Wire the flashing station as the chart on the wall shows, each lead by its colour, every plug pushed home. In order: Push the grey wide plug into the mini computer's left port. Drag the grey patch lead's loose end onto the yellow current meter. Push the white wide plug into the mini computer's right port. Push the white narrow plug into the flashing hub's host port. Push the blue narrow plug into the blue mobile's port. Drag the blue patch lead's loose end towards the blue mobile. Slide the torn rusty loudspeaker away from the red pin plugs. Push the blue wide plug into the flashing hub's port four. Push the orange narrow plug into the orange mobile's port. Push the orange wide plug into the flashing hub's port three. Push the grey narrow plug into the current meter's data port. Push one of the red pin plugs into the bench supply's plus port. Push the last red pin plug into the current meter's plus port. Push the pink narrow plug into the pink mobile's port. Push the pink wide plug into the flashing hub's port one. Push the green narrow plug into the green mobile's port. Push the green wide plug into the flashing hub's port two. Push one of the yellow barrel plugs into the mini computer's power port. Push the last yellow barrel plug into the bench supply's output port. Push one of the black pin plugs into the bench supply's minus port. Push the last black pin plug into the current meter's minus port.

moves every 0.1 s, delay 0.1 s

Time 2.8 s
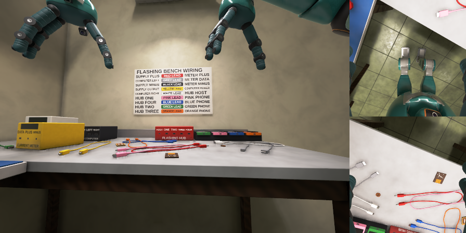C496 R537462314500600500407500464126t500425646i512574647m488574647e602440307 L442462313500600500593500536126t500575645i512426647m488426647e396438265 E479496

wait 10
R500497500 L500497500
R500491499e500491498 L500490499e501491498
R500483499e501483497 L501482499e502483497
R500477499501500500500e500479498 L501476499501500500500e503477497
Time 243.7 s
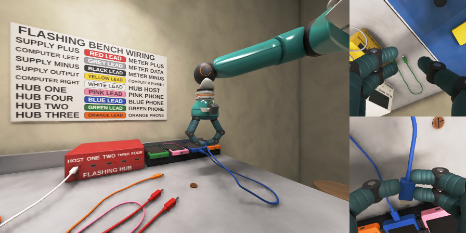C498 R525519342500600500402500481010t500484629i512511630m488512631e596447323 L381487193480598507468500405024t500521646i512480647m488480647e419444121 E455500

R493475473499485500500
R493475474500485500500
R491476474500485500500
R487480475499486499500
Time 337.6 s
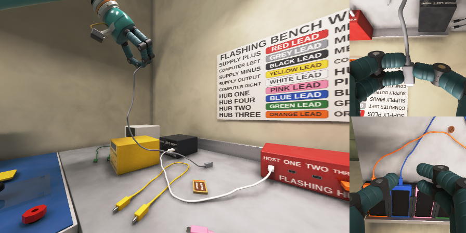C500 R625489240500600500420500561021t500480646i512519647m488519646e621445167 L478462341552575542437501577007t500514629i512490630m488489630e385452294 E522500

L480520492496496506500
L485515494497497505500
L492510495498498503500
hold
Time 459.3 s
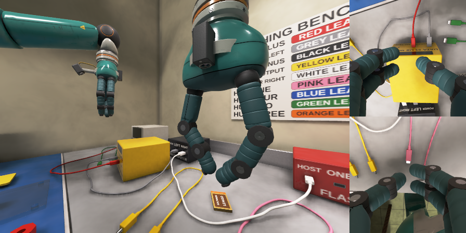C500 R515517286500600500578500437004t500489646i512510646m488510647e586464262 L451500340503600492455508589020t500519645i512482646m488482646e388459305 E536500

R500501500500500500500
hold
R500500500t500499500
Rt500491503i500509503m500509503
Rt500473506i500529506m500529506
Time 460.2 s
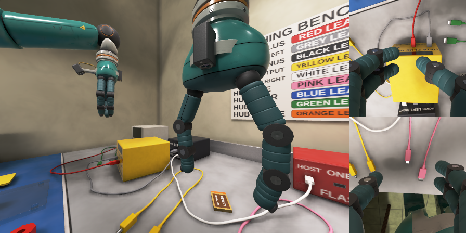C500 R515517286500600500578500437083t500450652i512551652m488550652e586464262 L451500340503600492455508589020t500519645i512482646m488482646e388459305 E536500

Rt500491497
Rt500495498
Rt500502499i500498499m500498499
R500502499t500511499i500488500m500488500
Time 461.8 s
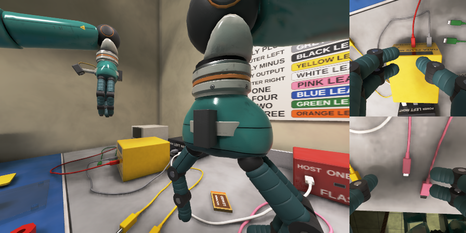C500 R515537284500600500578500437056t500457643i512530631m488530631e587477263 L451500340503600492455508589020t500519645i512482646m488482646e388459305 E536500

R500507500t500512488i500489499m500489499
R500503500t500510492i500495500m500495500
Rt500508496i500495500m500495500
Rt500506499m500497500
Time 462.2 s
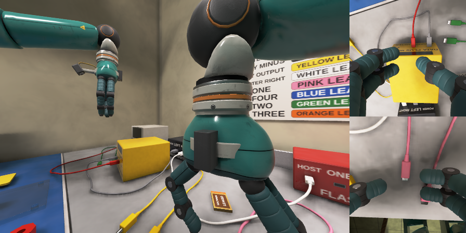C500 R515540284500600500578500437033t500470630i512520630m488520630e587478263 L451500340503600492455508589020t500519645i512482646m488482646e388459305 E536500

Rt500505500
Rt500507500
hold
Rt500505500
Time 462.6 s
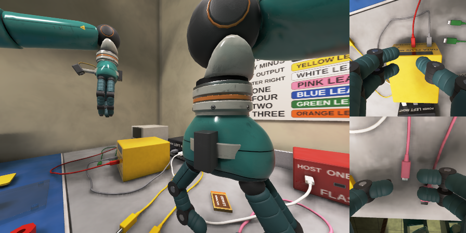C500 R515540284500600500578500437024t500476629i512518630m488518630e587478263 L451500340503600492455508589020t500519645i512482646m488482646e388459305 E536500

R500502500t500501500i500498500m500498500
R501506502i500500501m500500501
R502511503t500502499i500498499m500498499
R502514504t500502500i500501500m500501500
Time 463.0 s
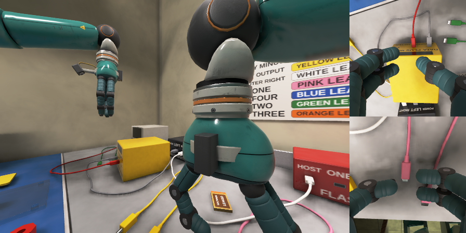C500 R515542285500600500578500437020t500480629i512517631m488517631e587480263 L451500340503600492455508589020t500519645i512482646m488482646e388459305 E536500

R501515504
R500513503500501500500
R500510502
R500507501
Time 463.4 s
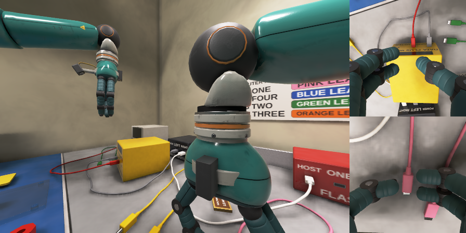C500 R516547286500600500578500437018t500482629i512517630m488517630e587482263 L451500340503600492455508589020t500519645i512482646m488482646e388459305 E536500

R500505500
R500504500
R500503500
R500502500e500498499
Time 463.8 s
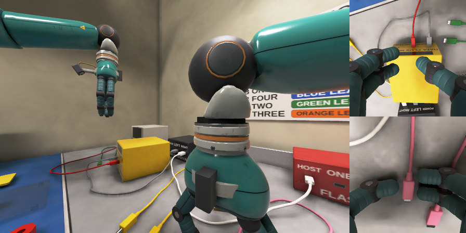C500 R516550286500600500577500437019t500482629i512517630m488518630e586484263 L451500340503600492455508589020t500519645i512482646m488482646e388459305 E536500

Re500497499
hold
hold
R499501498
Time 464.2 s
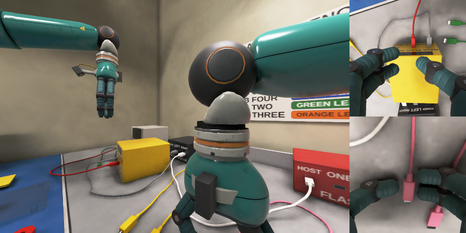C500 R512549285500600500577500436018t500482629i512517630m488518630e583482261 L448499339503600492456508589020t500519645i512482646m488482646e385457305 E536500

R498500497
Rt500499501
hold
hold
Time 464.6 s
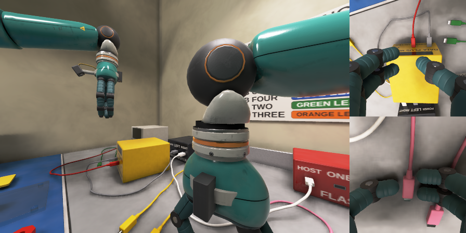C500 R512549284500600500577500436018t500482629i512517630m488518630e582482261 L448499339503600492456508589020t500519645i512482646m488482646e385457305 E536500

Rt500505500i500495500m500495500
hold
hold
Rt500503500i500495500m500495500
Rt500498500i500501500m500495500
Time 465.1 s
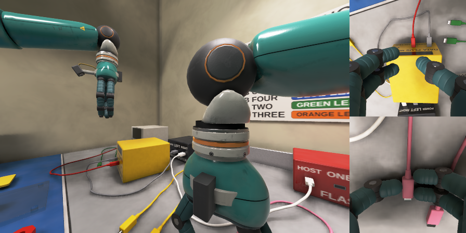C500 R512549284500600500577500436011t500486629i512514631m488513630e582482261 L448499339503600492456508589020t500519645i512482646m488482646e385457305 E536500

Rt500500499i500499499m500499499
Rt500503497i500497498m500498498
Rt500507496i500494497m500497497
Rm500496498
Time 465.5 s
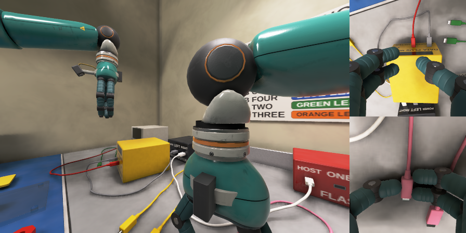C500 R512549284500600500577500436010t500485629i512513630m488512630e582482261 L448499339503600492456508589020t500519645i512482646m488482646e385457305 E536500

Rt500507497i500494498m500495498
hold
R500499500
R500497500i500494497
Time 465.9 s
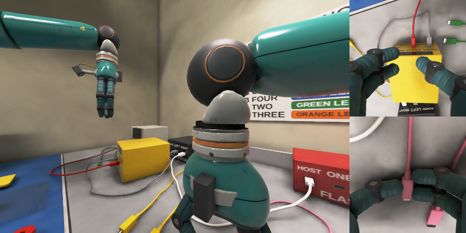C500 R512549284500600500577500436008t500487629i512512630m488511630e582482261 L448499339503600492456508589020t500519645i512482646m488482646e385457305 E536500

R500494500
R500491499
R500490499
R500491500
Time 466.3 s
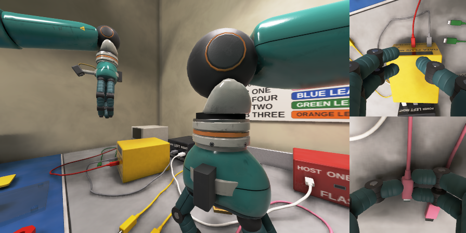C500 R512546284500600500577500436008t500487629i512512630m488511630e582481261 L448499339503600492456508589020t500519645i512482646m488482646e385457305 E536500

R500493500
hold
hold
hold
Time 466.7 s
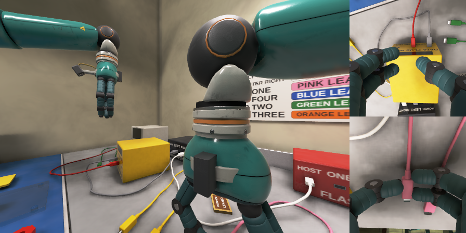C500 R512543284500600500577500436008t500487629i512512630m488511630e583479261 L448499339503600492456508589020t500519645i512482646m488482646e385457305 E536500

R500496498500502500500
R499490495500505500500
R499483491500509500500
R499478489500512500500
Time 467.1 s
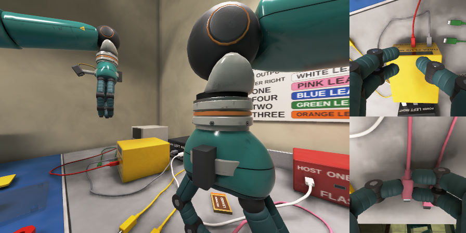C500 R512539282500600500572500430008t500487629i512512630m488511630e583477261 L448499339503600492456508589020t500519645i512482646m488482646e385457305 E536500

R500477488500514500500
R502480488500515500500
R506485489499516500500
R509488491499517500500
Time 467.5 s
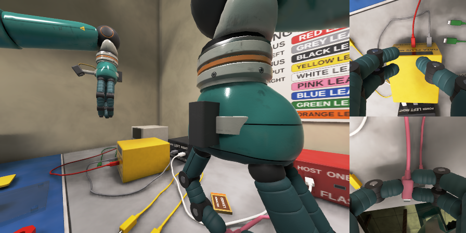C500 R512531277500600501557500418008t500487629i512512630m488511630e585473260 L448499339503600492456508589020t500519645i512482646m488482646e385457305 E536500

R509491492500517500500
R509491491500518500500t500506497i500493496e510490493
R509491491499518500500
R509491491499518500500
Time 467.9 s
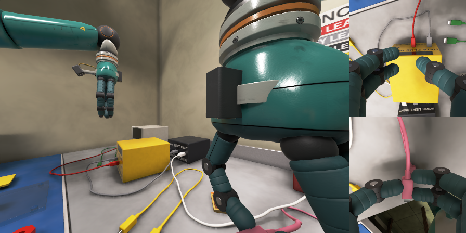C500 R516527273500600500533500405008t500487629i512512630m488511630e589469257 L448499339503600492456508589020t500519645i512482646m488482646e385457305 E536500

R509491490500518500500
R509490491500518500500
R509489491500519500500
R509490491500518500500
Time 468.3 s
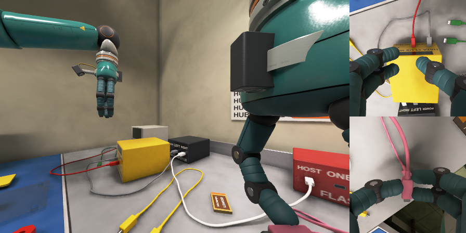C500 R520522269500600500505500400008t500486629i512512630m488511630e593466253 L448499339503600492456508589020t500519645i512482646m488482646e385457305 E536500

R509490491499518500500
R509491491499518500500
R513493492500518499500
R517494494500519499500
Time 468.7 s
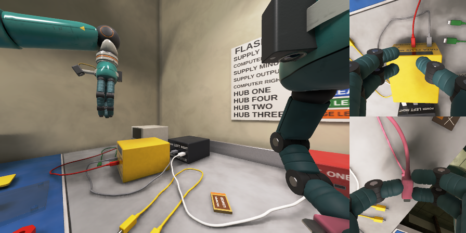C500 R524518265500600500477500403008t500486629i512512630m488511630e597462249 L448499339503600492456508589020t500519645i512482646m488482646e385457305 E536500

R520496495499518500500
R522497496499518500500e518494479
R524497497500518500500
R524498497500518500500
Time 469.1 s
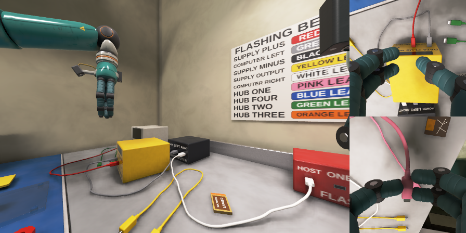C500 R534517263500600500451500413008t500486629i512512630m488511630e604460242 L448499339503600492456508589020t500519645i512482646m488482646e385457304 E536500

R524499497500518500500
R525497497500518499500
R524497496500518499500
R523497496500518500500
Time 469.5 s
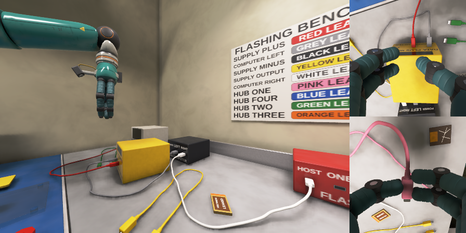C500 R544516262500600500429500430008t500486629i512512630m488511630e611459231 L448499339503600492456508589020t500519645i512482646m488482646e385457304 E536500

R524497496500518500500
R525497497500518500500
R525497497500518500500
R524497496500519500500
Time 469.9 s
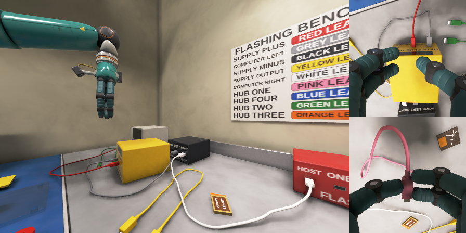C500 R555515260500600500412500452008t500486629i512512630m488511630e617459220 L448499339503600492456508589020t500519645i512482646m488482646e385457304 E536500

R523498496500518499500
R522498496499517499500
R518498497499514500500
R512499498500509500500
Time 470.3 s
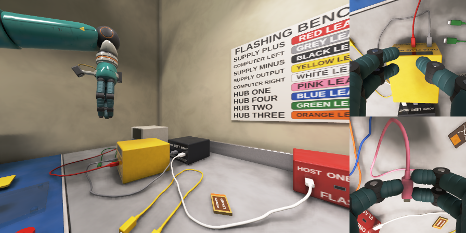C500 R566514258500600499402500479008t500486629i512512630m488511630e620458207 L448499339503600492456508589020t500519645i512482646m488482646e385457304 E536500

R506500499
R502500500500501500500e500496497
hold
hold
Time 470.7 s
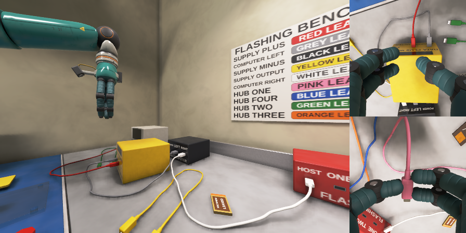C500 R568514258500600499402500483008t500486629i512512630m488511630e621457205 L448499339503600492456508589020t500519645i512482646m488482646e385457304 E536500

R506500499500503500500
R513499499500506500500
R524499498500510500500
R532499497500513500500t500506498i500492495
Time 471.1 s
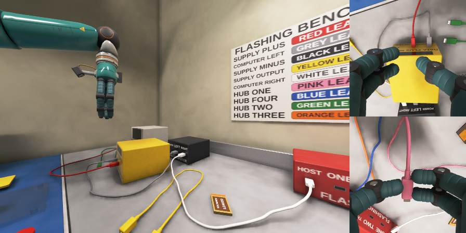C500 R571513257500600499401499489008t500486629i512512630m488511630e621457203 L448499339503600492456508589020t500519645i512482646m488482646e385457304 E536500

R535499497500514500500
R536498498500515499500
R536498498500515499500
R535499498500515500500
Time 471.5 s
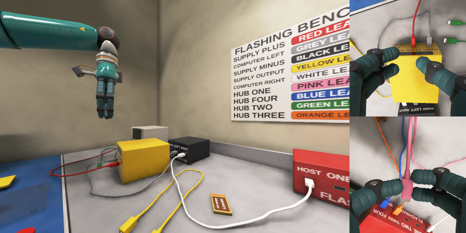C500 R589513256500600500401500514008t500486629i512512630m488511630e622458190 L448499339503600492456508589020t500519645i512482646m488482646e384457304 E536500

R536499499500516500500
R536500498500515500500
R534503497500514499500
R533506496500513499500
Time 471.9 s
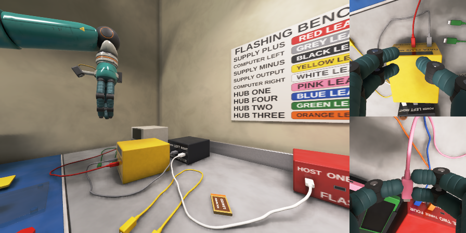C500 R603513255499600500406499534008t500486629i512512630m488511630e622458184 L448499339503600492456508589020t500519645i512482646m488482646e385457304 E536500

R530511495500512500500
R527514493500511501500
R527516493500511501500
R527515493500510500500
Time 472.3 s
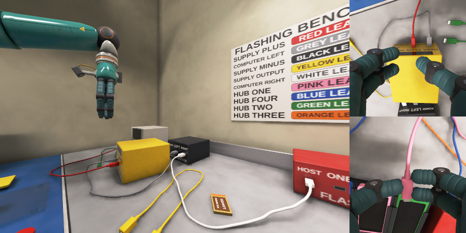C500 R617519252498600500415498552008t500486629i512512630m488511630e622460178 L448499339503600492456508589020t500519645i512482646m488482646e385457304 E536500

R528515493500510500500
R527515493500510501500
R520515495501508500500
R512516497500505500500e499500498
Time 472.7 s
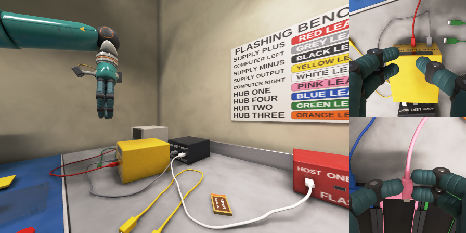C500 R627525250497600500422497563008t500486629i512512630m488511630e622461176 L448499339503600492456508589020t500519645i512482646m488482646e385457304 E536500

R506517499500502500500
R502516501
R501515501
R501517501
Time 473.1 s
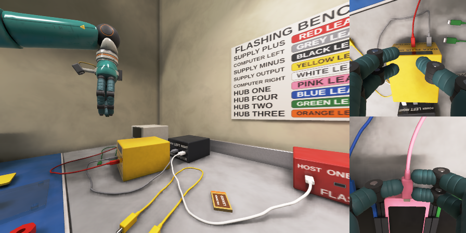C500 R634532252497600500423497564008t500486629i512512630m488511630e626463178 L451500340503600492455508589020t500519645i512482646m488482646e388459305 E536500

R502516502
R502516502
R501512501
R501508500
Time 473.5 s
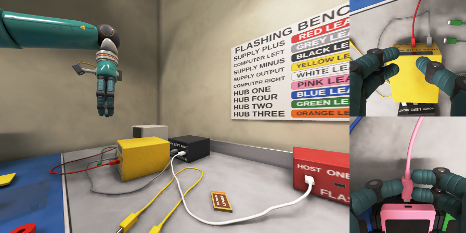C500 R634540253497600500423497564008t500486629i512512630m488511630e627466180 L451500340503600492455508589020t500519645i512482646m488482646e388459305 E536500

R501504500
hold
hold
hold
R501499503
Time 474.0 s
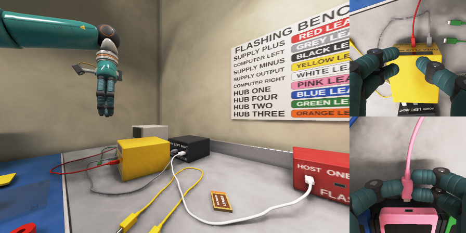C500 R635541253497600500423498564008t500486629i512512630m488511630e627466180 L451500340503600492455508589020t500519645i512482646m488482646e388459305 E536500

R502499507
R504500508
R504500506
R502500503
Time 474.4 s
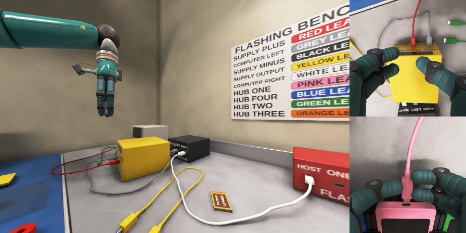C500 R636541255497600500423497564008t500486629i512512630m488511630e628467182 L451500340503600492455508589020t500519645i512482646m488482646e388459305 E536500

hold
hold
R501500500
R502500500
R502501501
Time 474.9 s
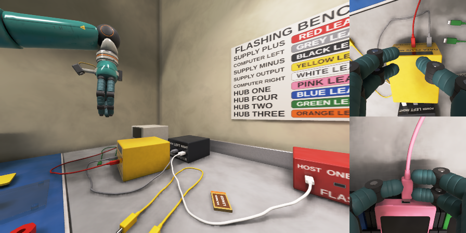C500 R637541256497600500423497564008t500486629i512512630m488511630e628467183 L451500340503600492455508589020t500519645i512482646m488482646e388459305 E536500

R502501502
R502501502
R502500503
R503500503
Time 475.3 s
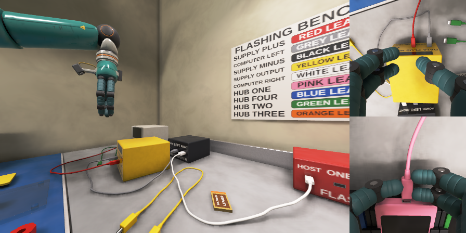C500 R637541256497600500423497564008t500486629i512512630m488511630e628467184 L451500340503600492455508589020t500519645i512482646m488482646e388459305 E536500

R503500503
R503500504
R504500504
R504500505
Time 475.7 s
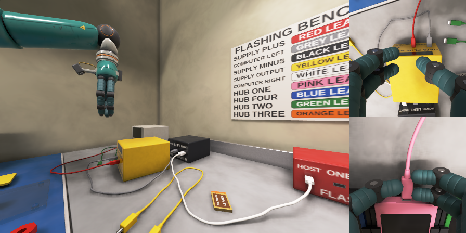C500 R638541257497600500423498564008t500486629i512512630m488511630e628468185 L451500340503600492455508589020t500519645i512482646m488482646e388459305 E536500

R504501505
hold
hold
hold
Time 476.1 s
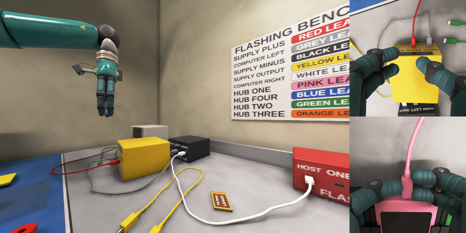C500 R638541258497600500423498564008t500486629i512512629m488511630e628468185 L451500340503600492455508589020t500519645i512482646m488482646e388459306 E536500

hold
R503500504
R504500505
hold
R504500504
hold
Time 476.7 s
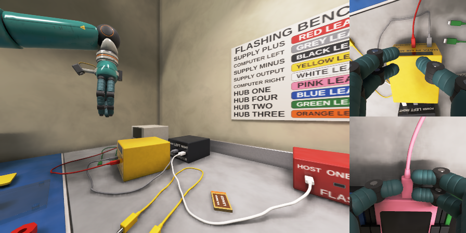C500 R639541258497600500423498564008t500486629i512512629m488511630e628468186 L451500340503600492455508589020t500519645i512482646m488482646e389459306 E536500

hold
R504500505
R505500506
Rt500506496i500493496m500496499
hold
Rt500507496i500494498m500495498
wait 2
R503500503
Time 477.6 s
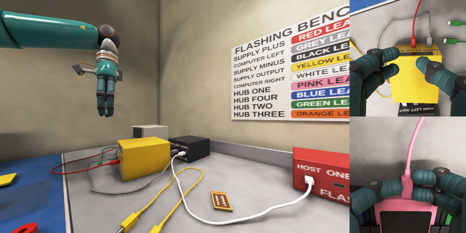C500 R639541258497600500423498564008t500486629i512512630m488511630e629468186 L451500340503600492455508589020t500519645i512482646m488482646e389459306 E536500

R501499502
R499499500
R498500499
R498500499
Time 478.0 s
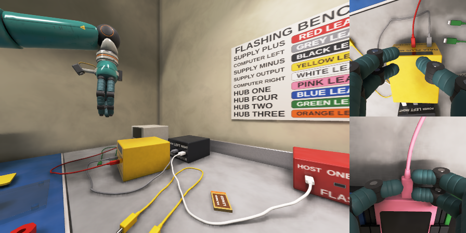C500 R638541258497600500423498564008t500486629i512512630m488511630e628468185 L451500340503600492455508589020t500519645i512482646m488482646e388459305 E536500

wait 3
Rt500506497m500496498
Rt500502499i500498499m500498499
Rt500499500i500501500m500501500
Rt500498500i500502500m500502500
Rt500497500i500503500m500503500
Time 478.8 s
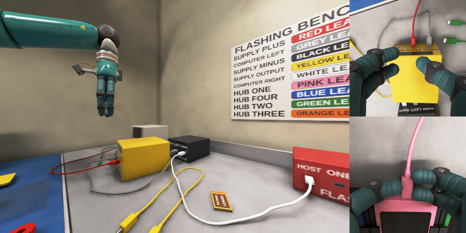C500 R638541257497600500423497564010t500485629i512513630m488512630e628468185 L451500340503600492455508589020t500519645i512482646m488482646e388459305 E536500

Rt500496500i500504500m500504500
Rt500495500i500505500m500506500
Rt500497500
hold
